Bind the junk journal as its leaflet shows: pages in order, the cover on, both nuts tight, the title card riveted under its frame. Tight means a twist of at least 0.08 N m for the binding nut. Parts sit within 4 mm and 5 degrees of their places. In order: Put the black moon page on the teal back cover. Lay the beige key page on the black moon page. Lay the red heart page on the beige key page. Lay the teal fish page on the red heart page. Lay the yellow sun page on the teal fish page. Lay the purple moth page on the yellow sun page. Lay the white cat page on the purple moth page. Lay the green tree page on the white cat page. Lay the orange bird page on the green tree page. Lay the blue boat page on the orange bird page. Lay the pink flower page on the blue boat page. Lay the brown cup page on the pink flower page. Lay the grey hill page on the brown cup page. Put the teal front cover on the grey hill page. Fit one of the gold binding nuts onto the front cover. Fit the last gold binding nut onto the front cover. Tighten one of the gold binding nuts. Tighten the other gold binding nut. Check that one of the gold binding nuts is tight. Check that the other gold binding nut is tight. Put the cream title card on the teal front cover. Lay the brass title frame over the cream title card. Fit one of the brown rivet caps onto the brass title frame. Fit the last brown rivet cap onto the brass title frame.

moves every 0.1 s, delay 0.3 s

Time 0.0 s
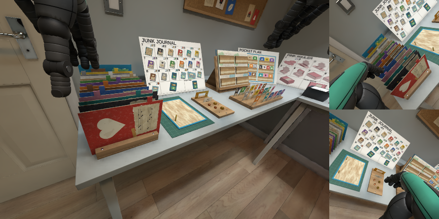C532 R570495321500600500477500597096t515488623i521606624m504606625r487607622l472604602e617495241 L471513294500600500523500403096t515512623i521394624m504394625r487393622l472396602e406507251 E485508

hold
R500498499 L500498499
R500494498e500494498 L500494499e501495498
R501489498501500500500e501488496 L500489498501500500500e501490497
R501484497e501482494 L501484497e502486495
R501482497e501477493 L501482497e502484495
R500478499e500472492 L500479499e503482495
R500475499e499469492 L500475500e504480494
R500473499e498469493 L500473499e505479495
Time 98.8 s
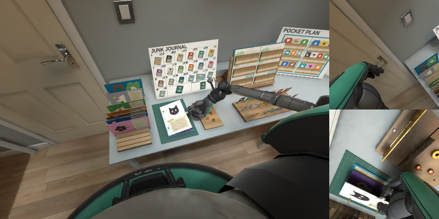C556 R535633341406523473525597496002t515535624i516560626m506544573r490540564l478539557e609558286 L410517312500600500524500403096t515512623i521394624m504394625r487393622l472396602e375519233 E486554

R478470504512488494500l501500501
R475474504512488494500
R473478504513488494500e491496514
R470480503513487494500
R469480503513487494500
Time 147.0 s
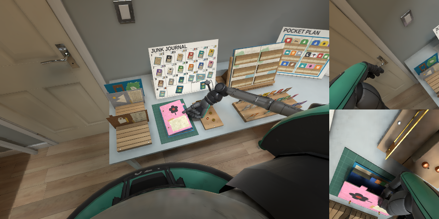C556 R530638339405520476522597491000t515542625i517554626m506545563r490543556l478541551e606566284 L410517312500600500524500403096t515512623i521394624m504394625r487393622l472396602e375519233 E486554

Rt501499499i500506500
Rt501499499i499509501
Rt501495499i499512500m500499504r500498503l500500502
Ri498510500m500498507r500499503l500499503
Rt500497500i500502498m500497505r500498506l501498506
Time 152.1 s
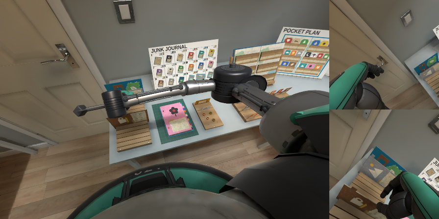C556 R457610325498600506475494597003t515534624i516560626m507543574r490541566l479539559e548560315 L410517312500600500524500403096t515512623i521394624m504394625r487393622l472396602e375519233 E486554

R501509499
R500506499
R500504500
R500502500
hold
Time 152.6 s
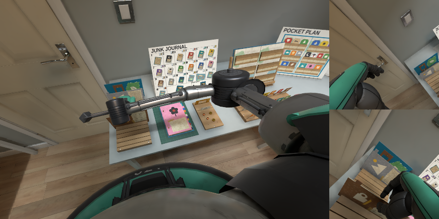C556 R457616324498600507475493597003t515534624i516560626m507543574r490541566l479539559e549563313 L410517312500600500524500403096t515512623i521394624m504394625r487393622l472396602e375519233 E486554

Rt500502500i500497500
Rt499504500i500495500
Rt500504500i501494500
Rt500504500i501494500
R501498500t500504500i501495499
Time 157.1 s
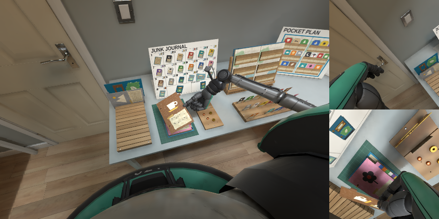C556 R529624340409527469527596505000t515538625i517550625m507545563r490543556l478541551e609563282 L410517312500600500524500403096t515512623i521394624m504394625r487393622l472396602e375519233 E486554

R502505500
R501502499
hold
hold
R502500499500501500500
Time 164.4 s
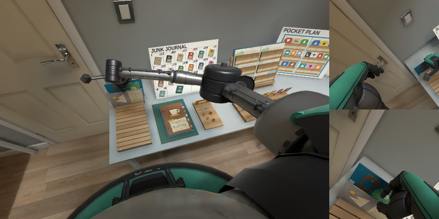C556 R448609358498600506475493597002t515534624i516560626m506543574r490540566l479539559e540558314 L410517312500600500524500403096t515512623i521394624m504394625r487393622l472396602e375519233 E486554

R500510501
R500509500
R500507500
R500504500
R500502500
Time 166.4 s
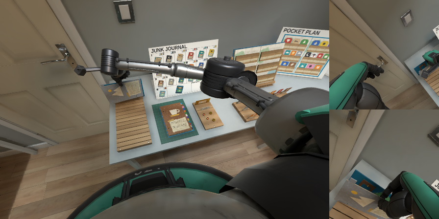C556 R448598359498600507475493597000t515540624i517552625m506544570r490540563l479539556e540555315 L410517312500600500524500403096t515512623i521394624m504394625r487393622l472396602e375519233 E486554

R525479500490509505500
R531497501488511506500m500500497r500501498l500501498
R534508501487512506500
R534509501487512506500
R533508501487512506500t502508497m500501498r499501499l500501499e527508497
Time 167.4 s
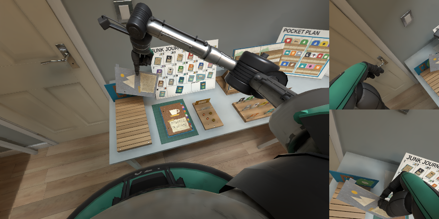C555 R473583358477595477507525597000t515540624i517552625m506545563r490541557l478541551e560552317 L410517312500600500524500403096t515512623i521394624m504394625r487393622l472396602e375519233 E486554

R532510500487512506500
R532511499487512506500
R531512497487512506500
R530514496487511506500
R529515495488511506500
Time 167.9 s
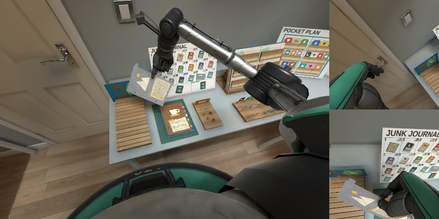C556 R492588356457582462525552582000t515540624i517552625m506545563r490542556l478541551e578559311 L410517312500600500524500403096t515512623i521394624m504394625r487393622l472396602e375519233 E486554

R528516495488512506500
R526517494488512506500
R525518494488511506500
R524519493488511506500
R523520492488511506500e520501483
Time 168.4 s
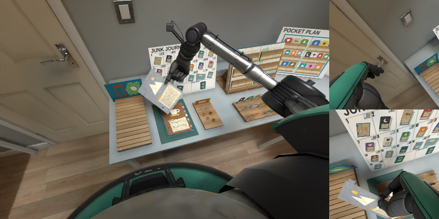C556 R507596353439566456533571561000t515540624i517552625m506545563r490542556l478541551e590563302 L410517312500600500524500403096t515512623i521394624m504394625r487393622l472396602e375519233 E486554

R521522491488511506500
R520523491488511506500
R520524491488511506500
R519525490488511506500
R517527489488511506500
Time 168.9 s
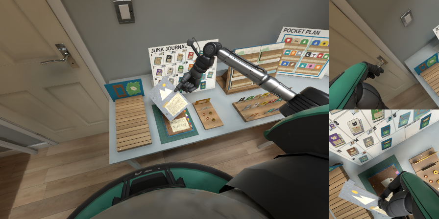C556 R518607349423548458534586536000t515540624i517552625m506545563r490542556l478541551e600564293 L410517312500600500524500403096t515512623i521394624m504394625r487393622l472396602e375519233 E486554

R515528487489511506500
R516528488489511506500
R515528488489511506500
R513525490490509505500
R511520491492507504500
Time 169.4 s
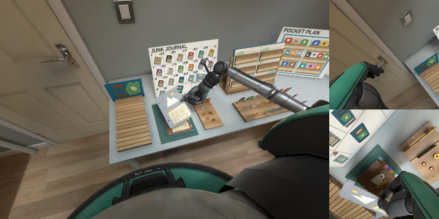C556 R526619344412532466530595513000t515540624i517552625m506545563r490542556l478541551e605566286 L410517312500600500524500403096t515512623i521394624m504394625r487393622l472396602e375519233 E486554

R508515493495506503500
R505510496496504502500
R503505498
hold
R500500500
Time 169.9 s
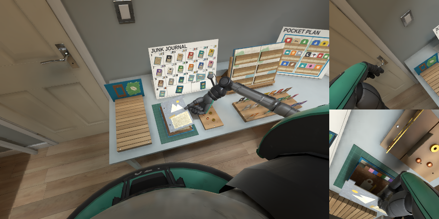C556 R532630340405520475522597495000t515540624i517552625m506545563r490542556l478541551e607568279 L410517312500600500524500403096t515512623i521394624m504394625r487393622l472396602e375519233 E486554

hold
hold
hold
R498503500501500500500
R496506500502499500500
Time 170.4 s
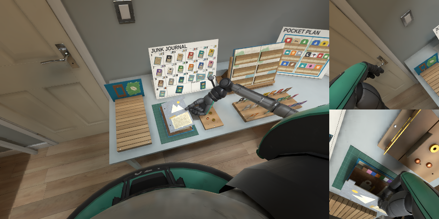C556 R532631339405520475522597493000t515540624i517552625m506545563r490542556l478541551e607569279 L410517312500600500524500403096t515512623i521394624m504394625r487393622l472396602e375519233 E486554

R497507499
R498506499
R499506499
R499506500
R498505500
R497504499
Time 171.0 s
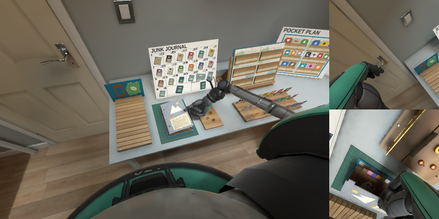C556 R531633339405520475522597495000t515540624i517552625m506545563r490542556l478541551e606570279 L410517312500600500524500403096t515512623i521394624m504394625r487393622l472396602e375519233 E486554

R498504499
hold
hold
R500500500
hold
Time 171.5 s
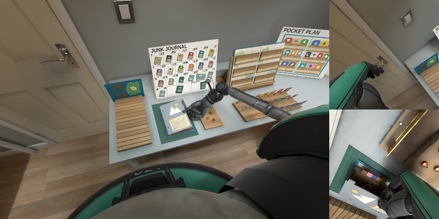C556 R530636339405520475522597495000t515540624i517552625m506545563r490542556l478541551e605572279 L410517312500600500524500403096t515512623i521394624m504394625r487393622l472396602e375519233 E486554

hold
Rt501507498i501495499r500501500
Rt500502499i500498499
Rt500499500i500500499r500499500
Rt500499500i500501500r500499500
Rt500498500i500502500
Ri500502500
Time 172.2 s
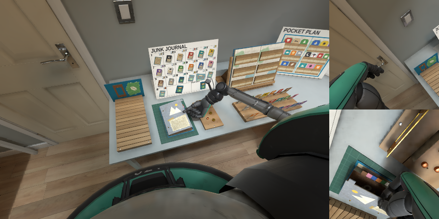C556 R530637339405520475522597495000t515540624i516553626m506545562r490543556l478541551e604572279 L410517312500600500524500403096t515512623i521394624m504394625r487393622l472396602e375519233 E486554

Rt500496500i499504500
Rt500497500
hold
hold
R501499500
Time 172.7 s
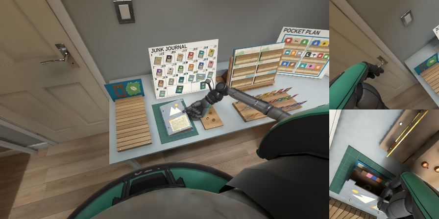C556 R530637339405520475522597495000t515536624i516557625m507545562r490542556l478541551e604572279 L410517312500600500524500403096t515512623i521394624m504394625r487393622l472396602e375519233 E486554

R505499501
R510497503501500500500
R514490504502498500500
R514481503504496498500
R509470502508493496500
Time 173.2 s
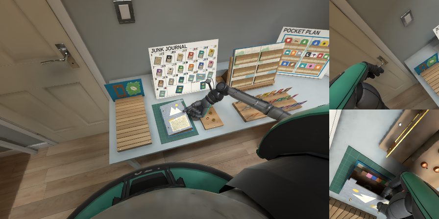C556 R531636339405520475522597495002t515535624i516558626m507545562r490542556l478541551e605572279 L410517312500600500524500403096t515512623i521394624m504394625r487393622l472396602e375519233 E486554

R503463501510490495500i500501500m500499505r500500503l500500503
R500467501509491495500m500499504r500499504l500499503
R499476501507493496500i500501500m500499507r500499507l501498506
R499487501m500500504
R500495500r500500504l500500503
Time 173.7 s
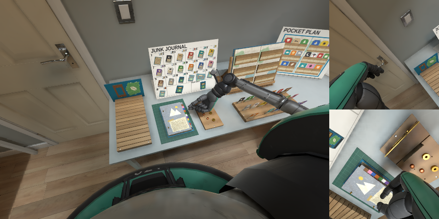C556 R536625341409528469527596508002t515535624i516558626m507544564r490542557l478541552e610564279 L410517312500600500524500403096t515512623i521394624m504394625r487393622l472396602e375519233 E486554

Rm500500502l500500502
Rm500500502r500500502
Rt500499500i500501500m500499503
Rt500495501i500507501m499499506
Rt500481503i500521503m499501521
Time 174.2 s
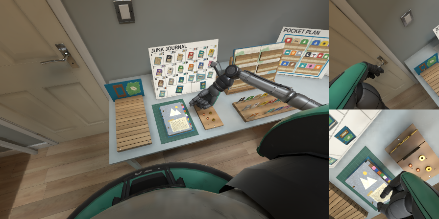C556 R536618341412533465530594516002t515535624i516559626m507543571r490541565l479539558e612561280 L410517312500600500524500403096t515512623i521394624m504394625r487393622l472396602e375519233 E486554

Rt500466501i503533501m498528544
Rt500462498i506535498m499553545l500500501
Rt500472496i506525496m501553526
Ri505512497m502536506
Rm501517500
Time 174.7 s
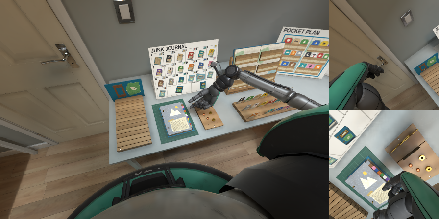C556 R536618341412533465529594515065t515502626i519593627m504569619r490540566l479539559e612561280 L410517312500600500524500403096t515512623i521394624m504394625r487393622l472396602e375519233 E486554

hold
R499499501501499500500t500502501i501499500m500497500
R492496503504497499500t500508502i500494500m500489500
R483491505507495498500t500512501i500491499m500489499
R474485506510493498500t500513501i500493499m500489500
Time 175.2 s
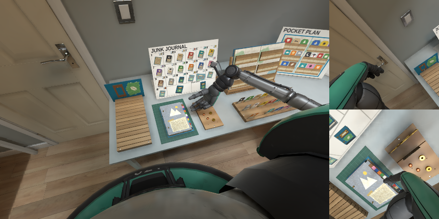C556 R536618341412533465529594516096t515488623i523602626m506606626r490540566l479539560e612561280 L410517312500600500524500403096t515512623i521394624m504394625r487393622l472396602e375519233 E486554

R467482507513491497500i500492499m500488500
R465481507515490497500i500488500m500488500
R465480507515490497500t500503498i500488500m500488500e486503516
R465481507515490497500t500507499i500488500m500488500
R465481508515490497500t500510500i500488500m500488500
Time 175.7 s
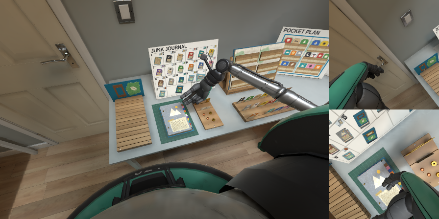C556 R524612344419543461530589536069t515504626i523588625m506587625r490540566l479539560e608563284 L410517312500600500524500403096t515512623i521394624m504394625r487393622l472396602e375519233 E486554

R464482509515490497500t500511500i500488500m500488500
R464483510515490497500t500511500i500488500m500488500
R465485510515490497500t500511500m500495500
R465487510515491497500t500511500i500495500m500495500
R465489510515491497500t500511500i500497500
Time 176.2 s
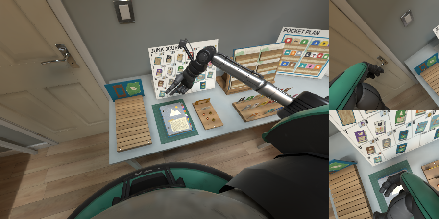C556 R505603348429559460525573564037t515516625i523568625m506567626r490540566l479539560e598566293 L410517312500600500524500403096t515512623i521394624m504394625r487393622l472396602e375519233 E486554

R465490510515490496500t500502499m500497499
R465491511515490496500t501505498i500495499m500496498r500500498l500500498
R465493512515490497500t500504500i500499500m501500500r500499500l501500500
R466495512515490497500t500503500i500499500m500499500r499500500
R466497513515490497500t500506499i500498499m500498499r500500498l500500498
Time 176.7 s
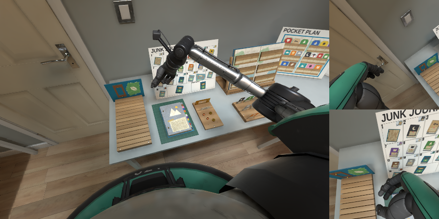C556 R487597354441573466515551585017t515529624i523560625m506560625r490540566l479539560e584568303 L410517312500600500524500403096t515512623i521394624m504394625r487393622l472396602e375519233 E486554

R467499514515491497500t500501500i500501500m500501500r500500501l499500500
R467501515515491497500t500502500i499500500m500499500r500500501l500500501e475495509
R467502515515490497500t500498501i500502501m500502501e475494508
R467502516515490498500t500501500i501500500m500499500l501500500e474495506
R467503516515490498500t500499500i501501500m500502500
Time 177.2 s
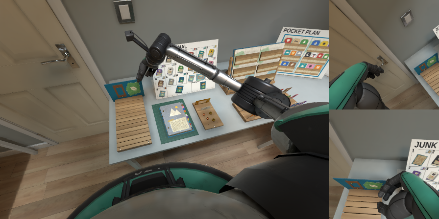C556 R467596363453586479498523597009t515534624i523558625m506559625r490540566l478539559e566566310 L410517312500600500524500403096t515512623i521394624m504394625r487393622l472396602e375519233 E486554

R468504516515491497500i500501500
R474510512512493498500
R482514508509494499500t500500501m500500501
R490515505505497499500
R497512502502499500500
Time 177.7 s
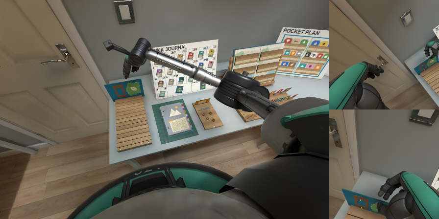C555 R452598371460591493482499598011t515534624i524560625m506560625r490540566l479539559e554564313 L410517312500600500524500403096t515512623i521394624m504394625r487393622l472396602e375520233 E486554

R500507500
hold
hold
hold
R499506500
